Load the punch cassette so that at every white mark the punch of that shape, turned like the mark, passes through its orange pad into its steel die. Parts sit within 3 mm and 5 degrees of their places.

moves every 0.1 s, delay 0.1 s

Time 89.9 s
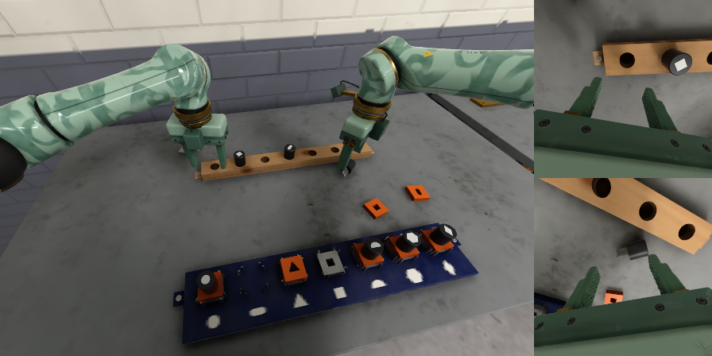C549 R551598350500600499563501577071e598529295 L463596343500600500600500492060e407548298 E500549

R503508506501497500500
hold
hold
hold
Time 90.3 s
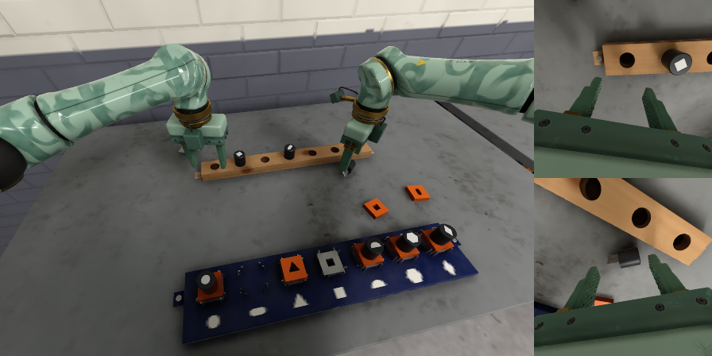C549 R552600352500600500561500579071e597530296 L463596343500600500600500492060e407548298 E500549

R500502499
R501506499
R501513499
R501517499
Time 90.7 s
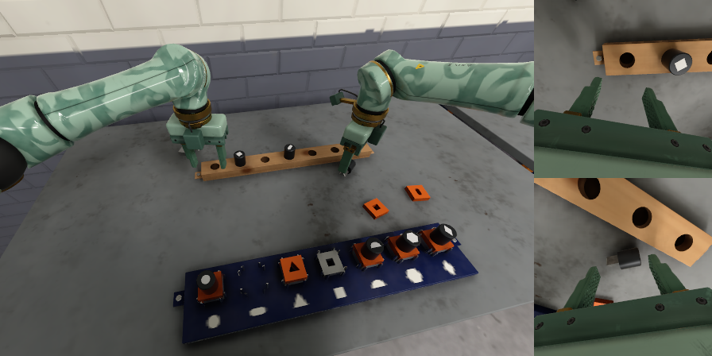C549 R552602352500600500561500579071e597531296 L463596343500600500600500492060e407548298 E500549

R500517499
R500513500
R500507499
R500502499
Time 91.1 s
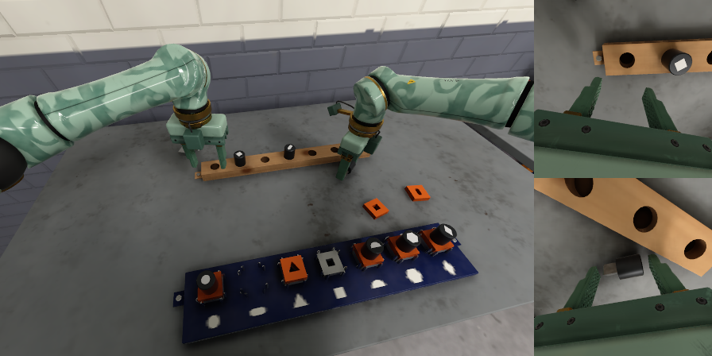C549 R553609352500600500561500579071e597535296 L463596343500600500600500492060e407548298 E500549

hold
hold
R500499500500500500471
hold
hold
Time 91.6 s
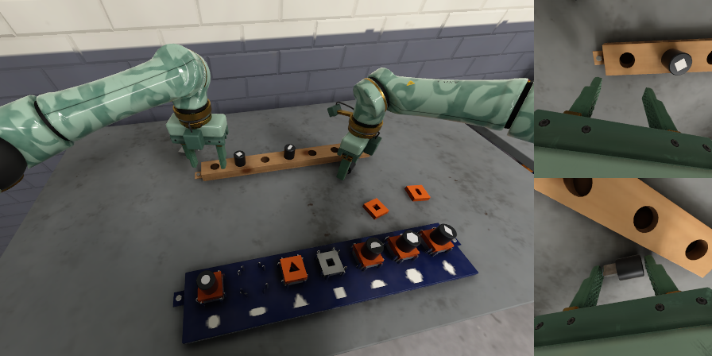C549 R553609352500600500561500579052e597535296 L463596343500600500600500492060e407548298 E500549

hold
R500495499
R500488499
R500481499500503500500
R500477498500509500500
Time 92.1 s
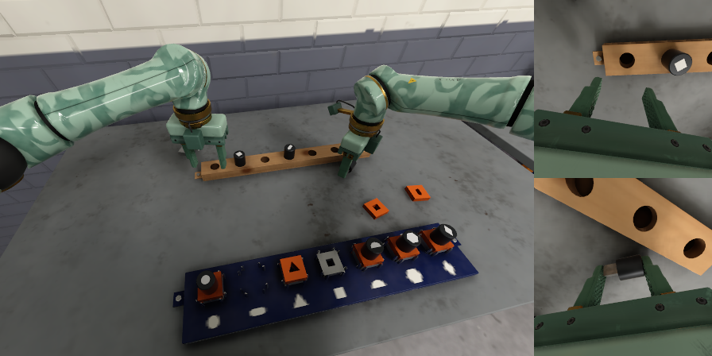C549 R553607351500600500561500579053e597534296 L463596343500600500600500492060e407548298 E500549

R501480498500518500500
R502489497500528500500
R502496496500534500500
R502498495500536500500
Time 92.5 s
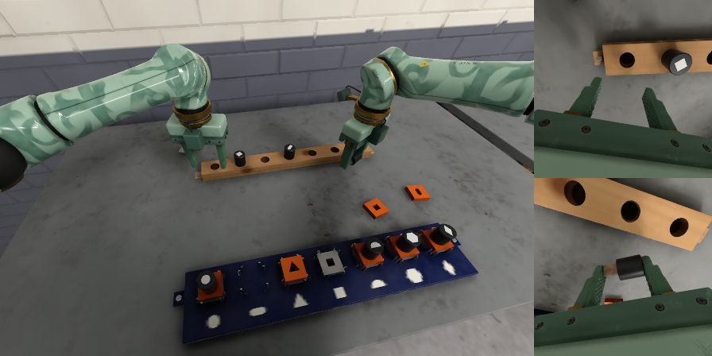C549 R553600351500600500580500561053e599531295 L463596343500600500600500492060e407548298 E500549

R502499496500536500500
R502500496500536500500
R503501495500535499500
R503500495500536500500
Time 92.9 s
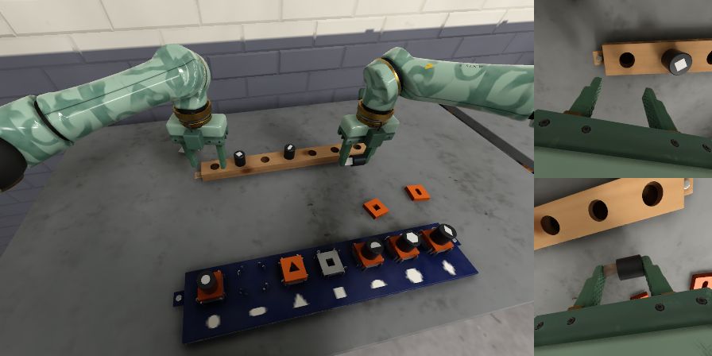C549 R554600349500600500600500505053e601533294 L463596343500600500600500492060e407548298 E500549

R503500496500537500500
R502502496500536500500
R502503495500535500500
R502503496500532500500
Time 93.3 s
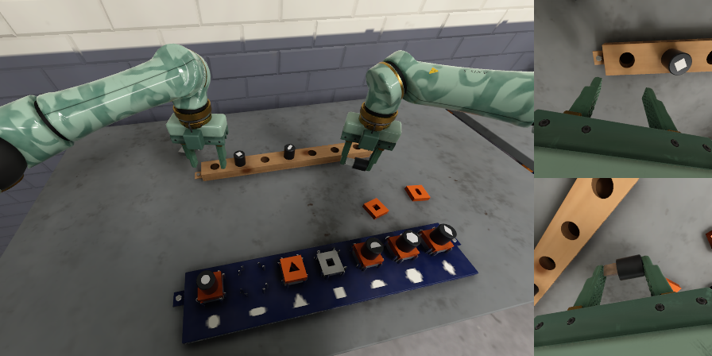C549 R555601348500600500591500458053e603534293 L463596343500600500600500492060e407548298 E500549

R502503497500526500500
R501504497500519500500
R501503498500512500500
R500500499500506500500
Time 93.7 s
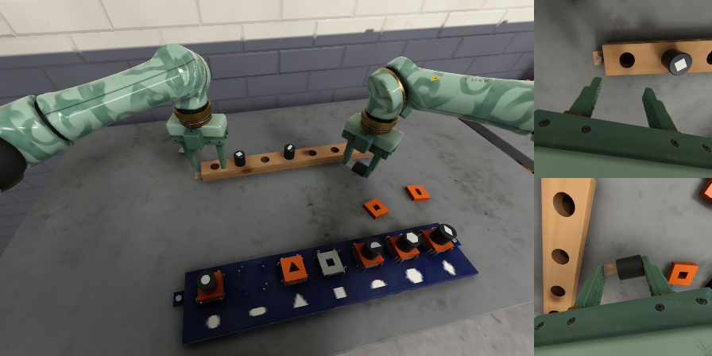C549 R556603346500600500568500426053e604537292 L463596343500600500600500492060e407548298 E500549

R500499499
hold
hold
R500502499
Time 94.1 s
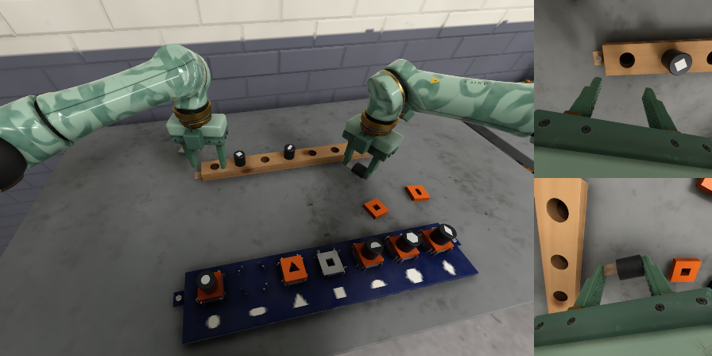C549 R556603346500600500564500423053e604537292 L463596343500600500600500492060e407548298 E500549

R500505499
R500508500
R500509500
R500506499
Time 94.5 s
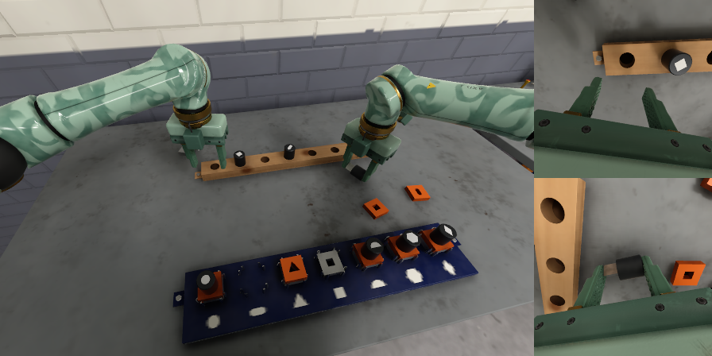C549 R556606346500600500564500423053e604539292 L463596343500600500600500492060e407548298 E500549

hold
hold
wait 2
R500501500
R500502500
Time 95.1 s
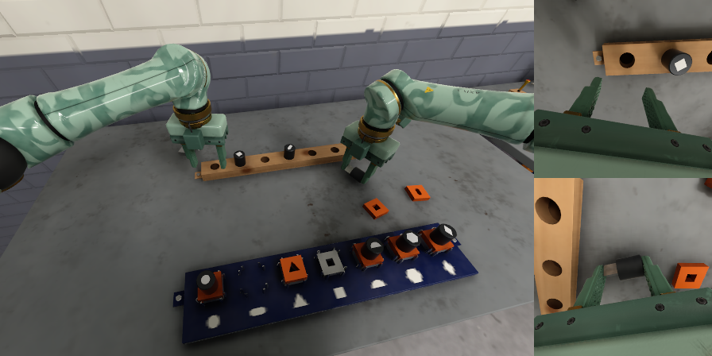C549 R556608346500600500564500423053e604540292 L463596343500600500600500492060e407548298 E500549

R499502499
R500501499
R500501499
R500501500
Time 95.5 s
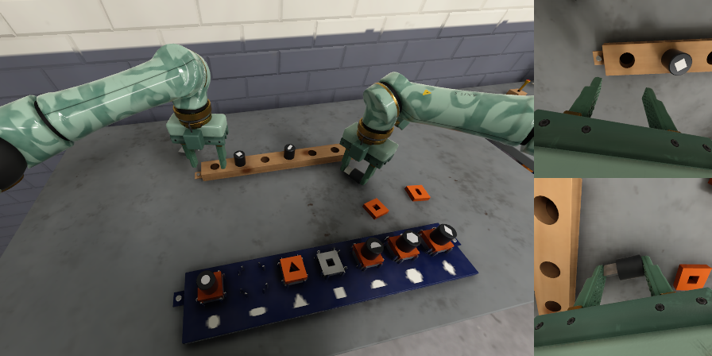C549 R556609346500600500564500423053e604540292 L463596343500600500600500492060e407548298 E500549

R500502500
R500499499
hold
hold
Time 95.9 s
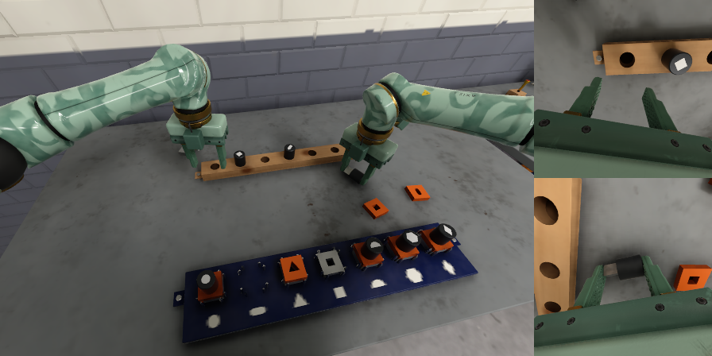C549 R556609346500600500564500423053e604541292 L463596343500600500600500492060e407548299 E500549

hold
hold
hold
R500499500500500500511
hold
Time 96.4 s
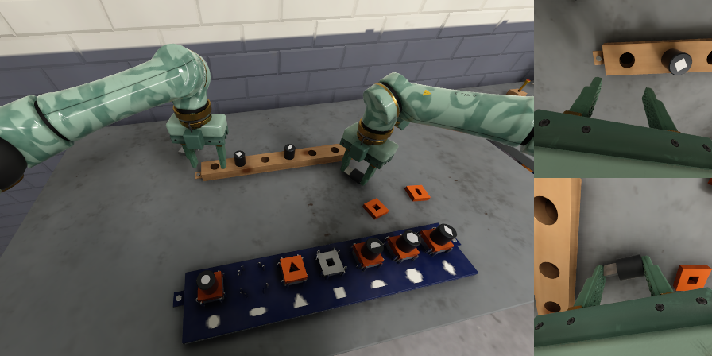C549 R556609346500600500564500423057e604541292 L463596343500600500600500492060e407548298 E500549

hold
hold
R500497499
R500490499
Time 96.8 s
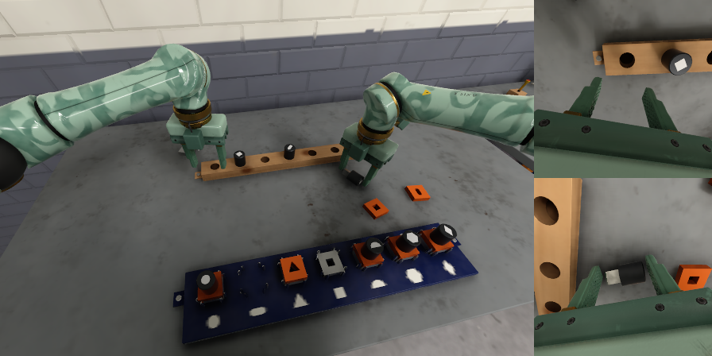C549 R556609346500600500564500423064e604541292 L463596343500600500600500492060e407548298 E500549

R500483499501498499500
R501478499503494497500
R502479499505487495500
R503486499508477493500
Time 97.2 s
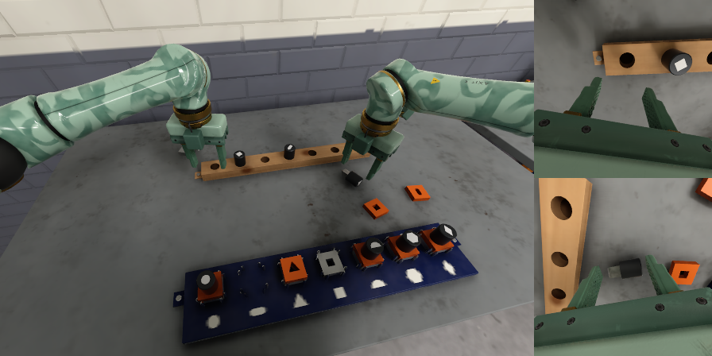C549 R556602346502600503569500427064e605537292 L463596343500600500600500492060e407548298 E500549

R504493500511471491500
R504496500514469492500
R503496500515468493500
R502496500515469495500
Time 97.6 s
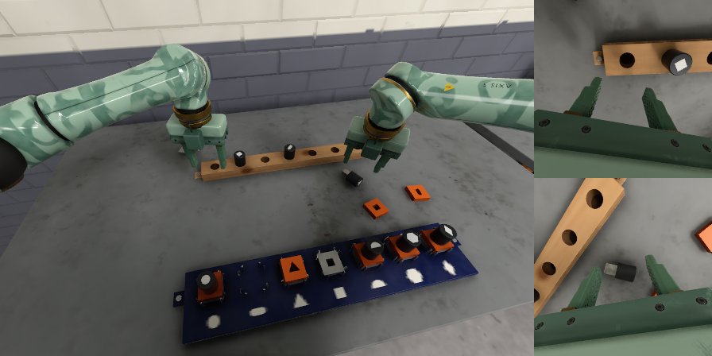C549 R558599346509597523593501463064e609533288 L463596343500600500600500492060e407548298 E500549

R501497500516468497500
R500498500516468499500
R499498499516469501500
R498498498516469503500
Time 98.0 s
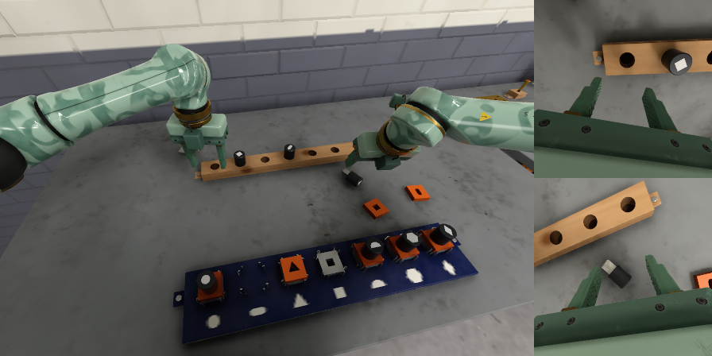C549 R558598347495588546600500510064e618534280 L463596343500600500600500492060e407548298 E500549

R498498498515470504500e523509469
R498499497514471505500
R498500497511475506500
R499502497507481506500
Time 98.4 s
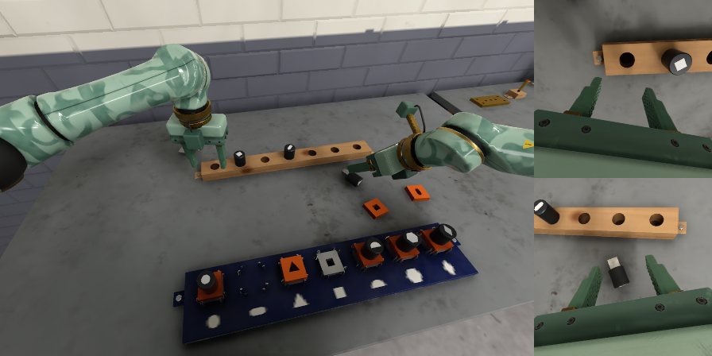C549 R557598346467576556586499551064e627538268 L463596343500600500600500492060e407548298 E500549

R499502498505488504500
hold
R500500500501499501500
hold
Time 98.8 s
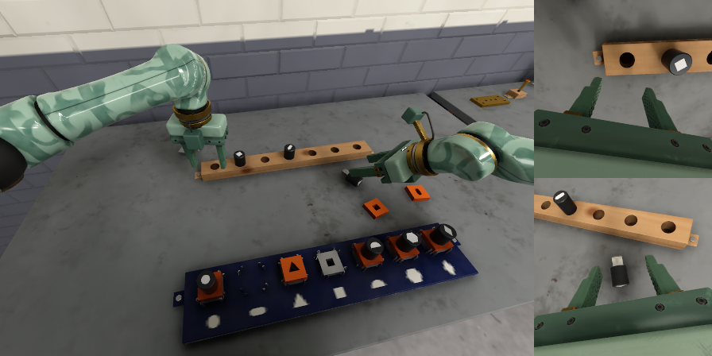C549 R557598345455571555577499563064e630540263 L463596343500600500600500493060e407548298 E500549

hold
R500500499499500500484
hold
R500499500500500500500
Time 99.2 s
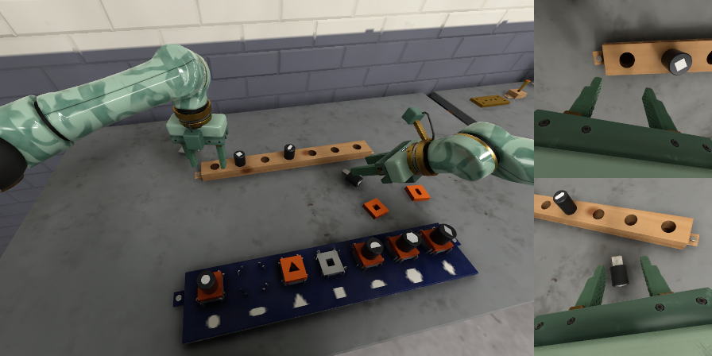C549 R557598345455571554577500564048e630540263 L463596343500600500600500492060e407548298 E500549

hold
R498502498
R494508493
R492514492
R495518495
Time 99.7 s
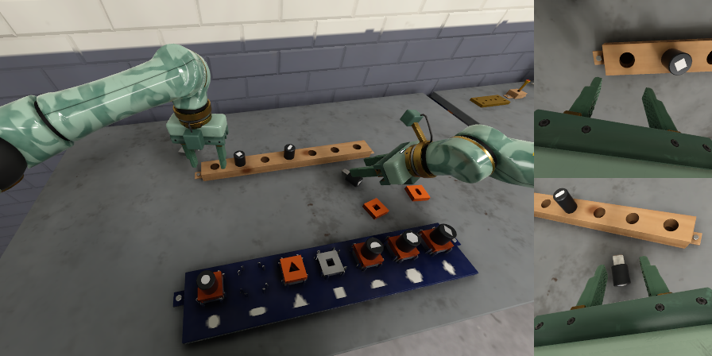C549 R555601344455571554577500564048e629542263 L463596343500600500600500492060e407548298 E500549

R498519498
R500516499
R500511499
R500505499
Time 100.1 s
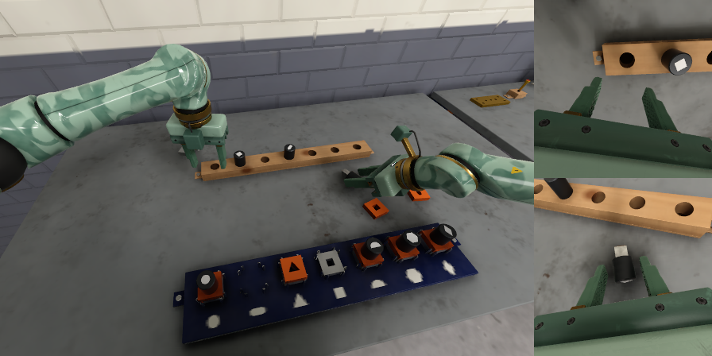C549 R555608343455571554577500564048e629545264 L463596343500600500600500492060e407548298 E500549

hold
hold
R500499500500500500471
hold
